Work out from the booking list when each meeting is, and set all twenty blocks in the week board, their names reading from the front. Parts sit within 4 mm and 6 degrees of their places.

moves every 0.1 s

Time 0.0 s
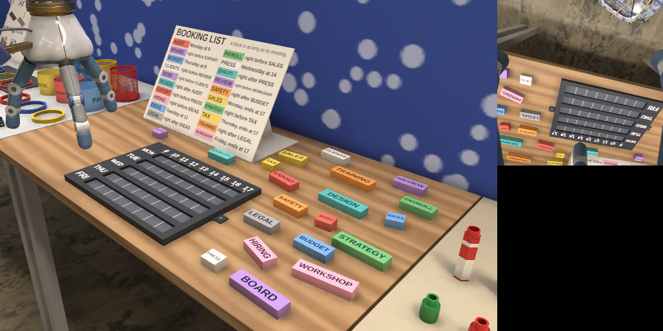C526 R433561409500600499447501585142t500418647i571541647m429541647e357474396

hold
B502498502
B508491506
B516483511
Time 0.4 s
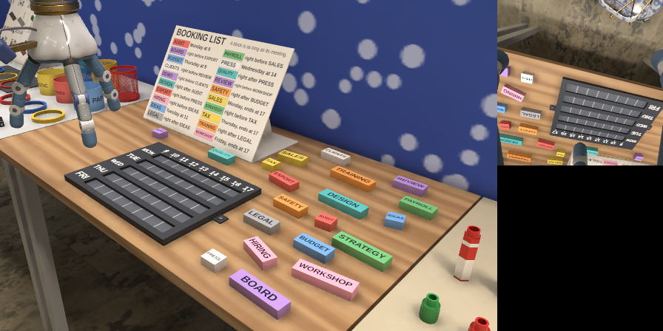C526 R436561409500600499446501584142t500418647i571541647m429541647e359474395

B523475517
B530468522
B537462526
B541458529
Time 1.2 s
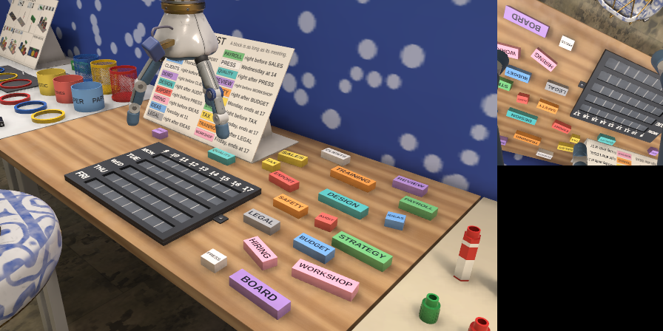C526 R478561417500600499433501574142t500418647i571541647m429541647e402474391

B541458529
B537461526
B530468522
B524474518
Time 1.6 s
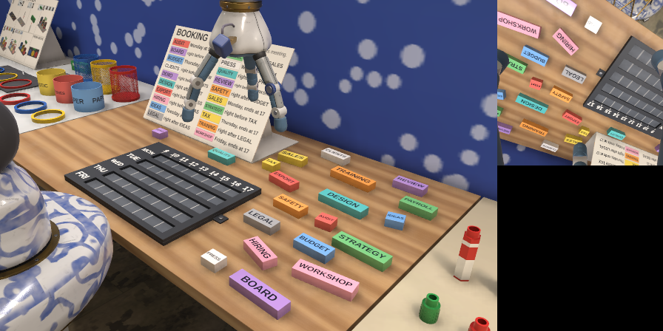C526 R495561422500600499428501570142t500418647i571541647m429541647e424474391

B516483512
B508491506
hold
hold
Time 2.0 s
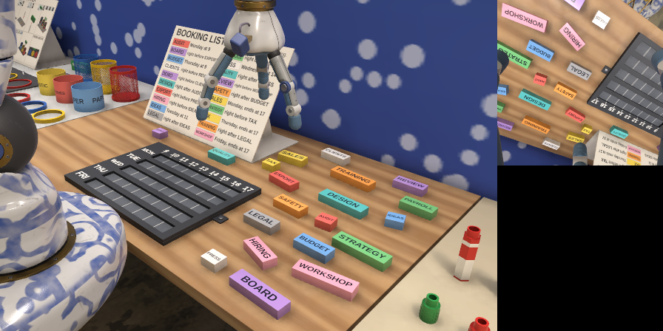C526 R500561424500600499427501568142t500418647i571541647m429541647e430474392

hold
R502501499500502500500t500501500i499500500m501500500
R502503498500503500500t500507500i494497500m506497500
R503505498500506500500t500512500i490494500m510494500
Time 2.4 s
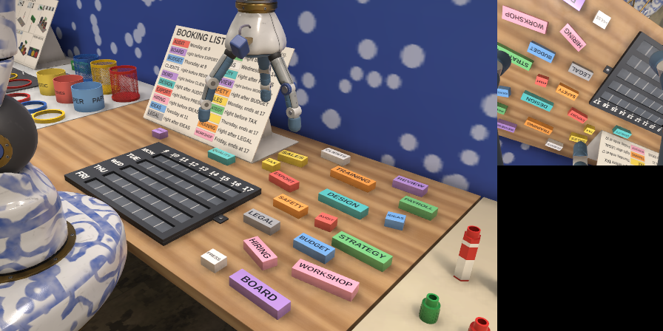C526 R500562424500600499429501570140t500422647i567539647m433539647e430475392

R505507497500509500500t500511500i490494500m510494500
R508510495500512500500t500509499i491495499m509495499
R510513493500515500500t500506500i491495500m509495500
R510514493500517500500t500505500i491495500m509495500
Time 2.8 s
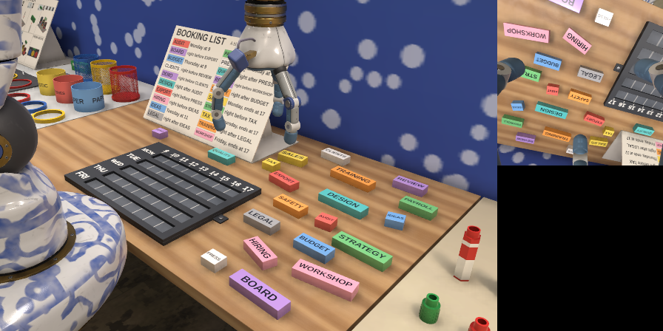C526 R504566422500600499444501583113t500434647i555532647m445532647e433475393

R511515493500518500500t500505500i490494500m510494500
R511515492500518500500t500507500i490494500m510494500
R512515492500518499500t500508500i490494500m510494500
R511515492500518499500t500508500i490494500m510494500
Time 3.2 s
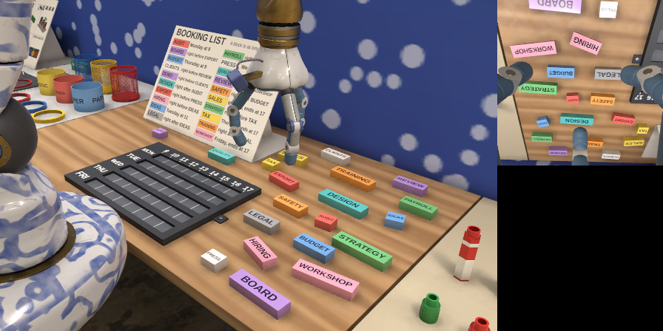C526 R509573418500600499469501595090t500442647i544525647m456525647e438477395

R511515493500518500500t500508500i490494500m510494500
R512515493500518500500t500508500i490494500m510494500
R512515493500518499500t500509500i496497500m504497500
R511515492500518499500t500509500i496498500m504498500
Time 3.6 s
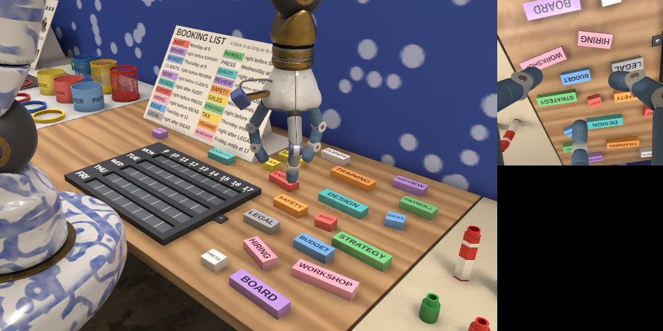C526 R514580415500600499496501600069t500452647i535520647m465520647e444479397

R511515492500518500500t500511500
R511515493500518500500t500507499i487493497m513493497
R512515493500518500500t500501500i499499500m501499500
R511514493500518500500t500502500i499500500m501500500
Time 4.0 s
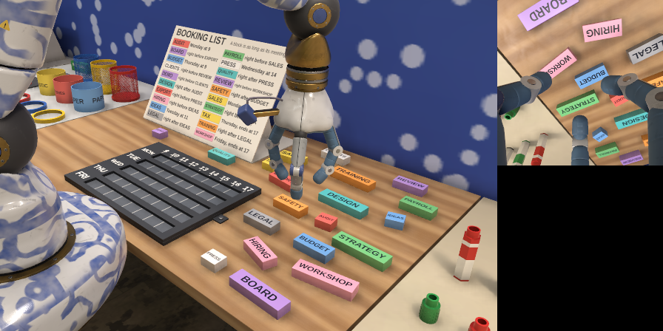C526 R518586413499600500520501598053t500460646i528516646m472516646e450481399

R511515493500518499500i505503501m495503501
R510514493500517499500t500503500
R510513493500516500500
R509511494500513500500
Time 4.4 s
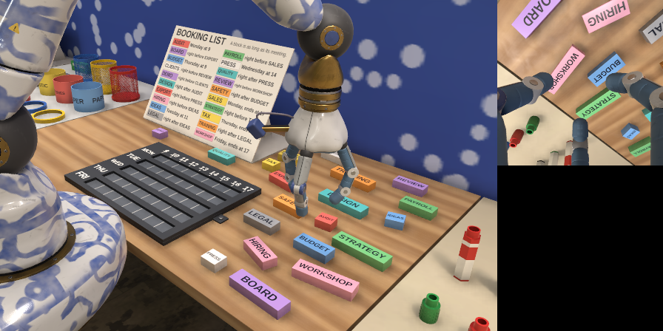C526 R523593409499600500547501588059t500462647i532519647m468519647e456485401

R506509495500510499500
R503506497500507499500
R502503499500505500500
R502501499
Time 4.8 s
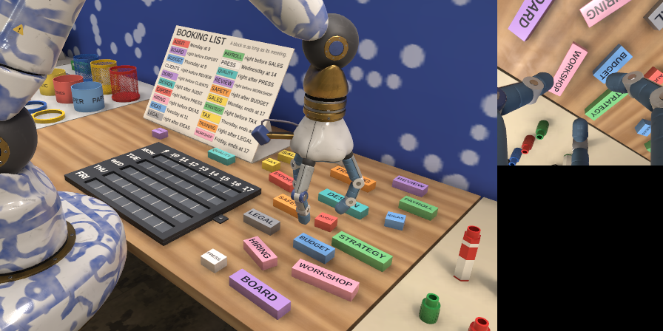C526 R525595408499600500555501584059t500462647i532519647m468519647e458486402

hold
R500500500
hold
R500500500
hold
R501501501
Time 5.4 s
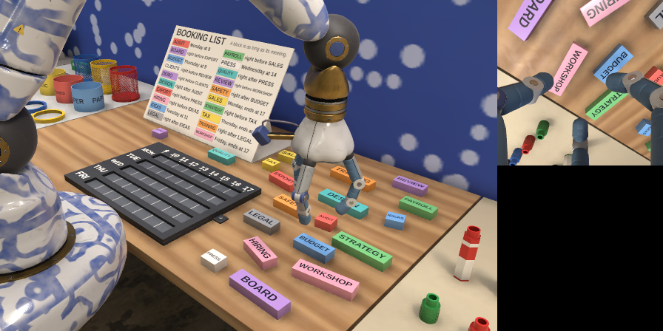C526 R525595408499600500555501583059t500462647i532519647m468519647e459486402

R501502504
R503505509500501499500
R505508515501501499500
R508511521502500499500
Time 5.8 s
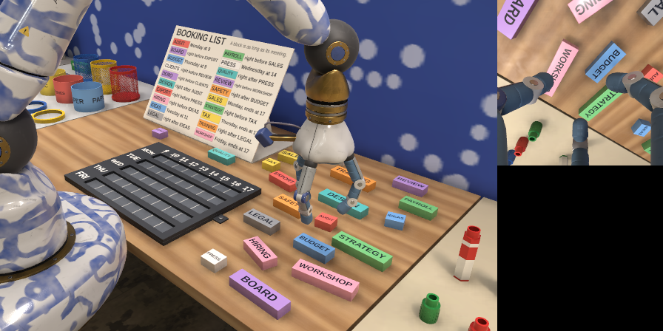C526 R526597412500600500556500583059t500462647i532519647m468519647e460488404

R510515526502501499500
R511517531502501498500
R512519534503501498500
R513520535503501498500
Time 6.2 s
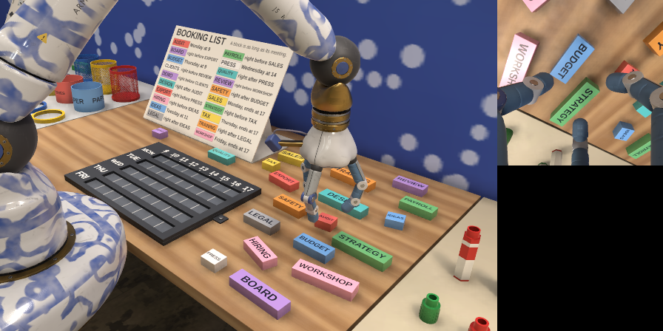C526 R532606427502600504557496582059t500462647i532519647m468519647e466494409

R514520535503501497500
R513519535503501497500
R512518533503501498500
R510516529503501498500
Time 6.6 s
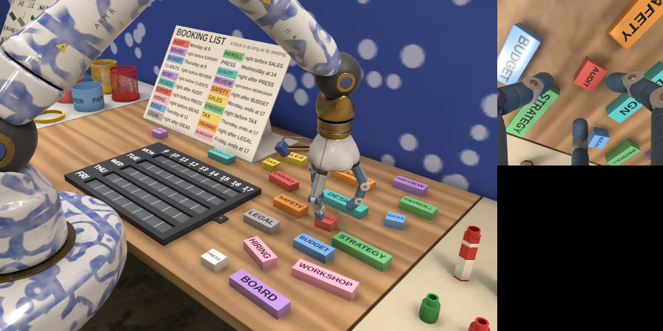C526 R537614442504600507558492581059t500462647i532519647m468519647e472502416

R508512522502501498500
R506508516502501498500
R504506511
R502504506
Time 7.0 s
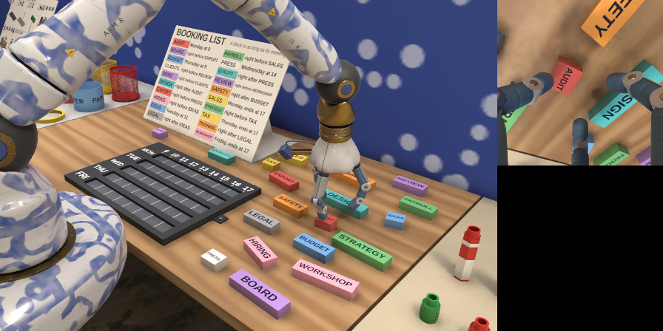C526 R540618448506599509559489580059t500462647i532519647m468519647e474506420

R501501503
hold
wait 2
Rt500489500i490494502m510494502
Ri491495503m509495503
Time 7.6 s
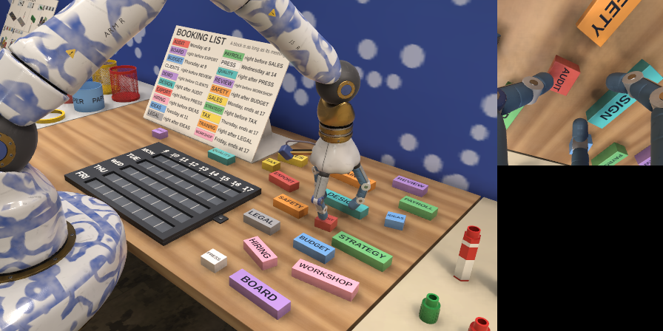C526 R540618448506599509559489580059t500460647i531518647m469518647e474507420

Rt500491500i490494502m510494502
Ri488493499m512493499
Ri487492497m513492497
hold
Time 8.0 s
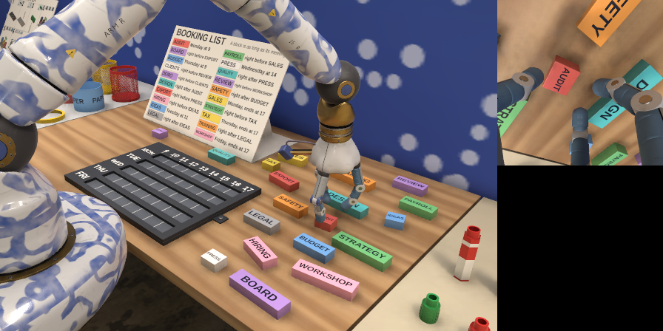C526 R540618448506599509559489580044t500452647i518510648m482510648e474507420

hold
hold
hold
R499505500
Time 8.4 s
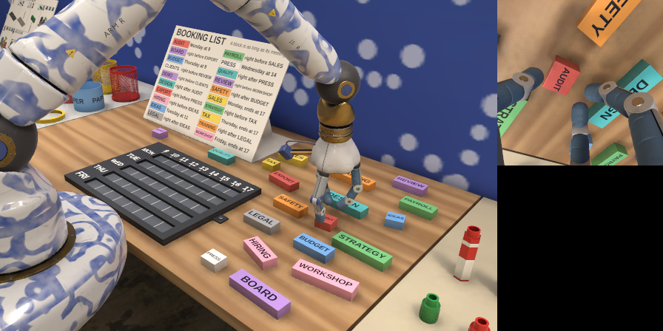C526 R540618448506599509559489580035t500452647i512507646m488507646e474507420

R499511499
R499514499500499500500
R499513499
R499508499
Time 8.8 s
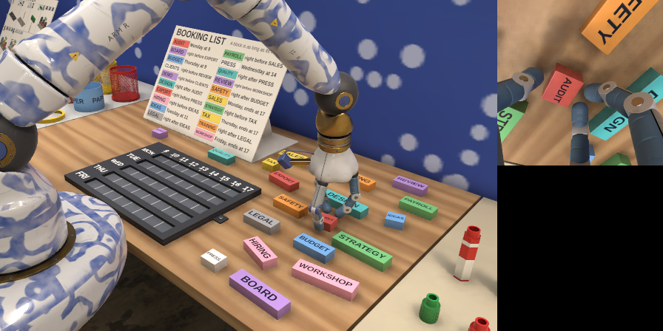C526 R539622448506599509558489580035t500452647i512507646m488507646e476509421

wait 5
R500501500
hold
R500500500
hold
Rt500499500
hold
hold
hold
hold
R500498499
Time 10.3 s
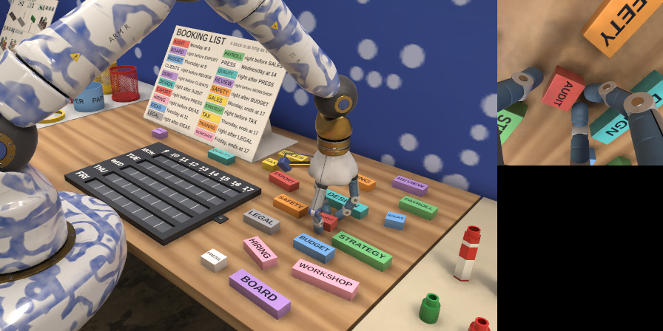C526 R539624448506599509558489580035t500451647i512507646m488507646e476510421

R500497499
hold
R500499500
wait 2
Rt500510500
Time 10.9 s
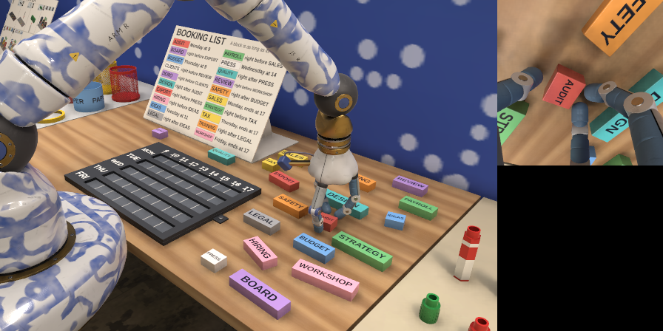C526 R539623448506599509558489580035t500451647i512507646m488507646e476509421

hold
Rt500510500
Rt500508500
Rt500506500
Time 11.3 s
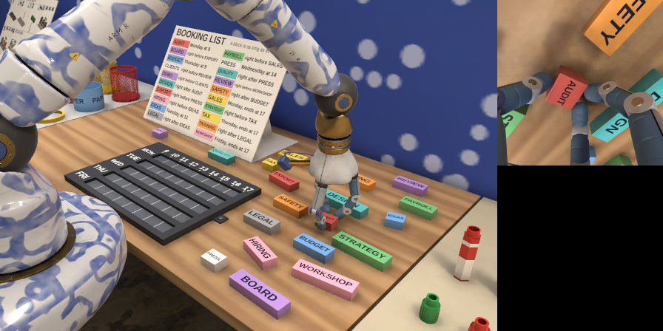C526 R539623448506599509558489580028t500462647i512507646m488507646e476509420

Rt500506500
Rt500508499
Rt500510499i500499501m500499501
Rt500511498i500498501m500498501
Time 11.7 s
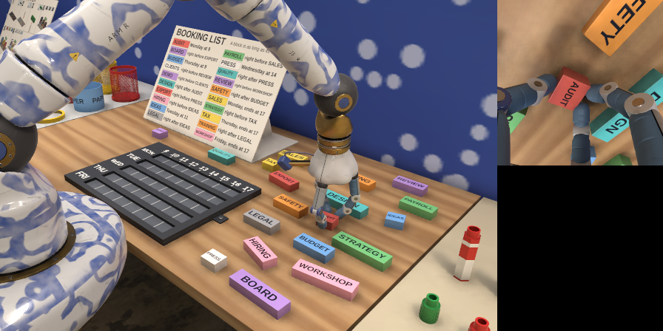C526 R539623448506599509558489580026t500466647i512509647m488509647e476509421

Rt500511497i500496500m500496500
Rt500509497i499493499m501494499
Rt500506497i499492498m501492498
R500499500
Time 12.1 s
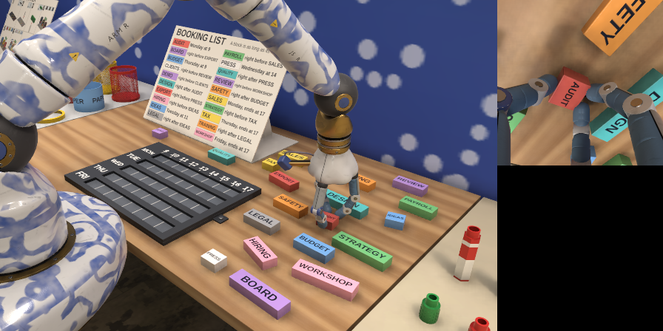C526 R539623448506599509558489580026t500466647i512508648m488508648e476509420

R500495500
R499490500
R499483500
R497477501
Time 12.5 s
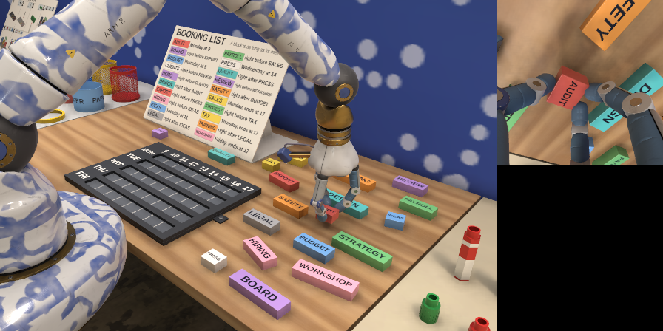C526 R539617448506599509558489580026t500465647i512507647m488507647e474507420

R489474508
R478475516500501500500
R468483523
R462492528500501500500
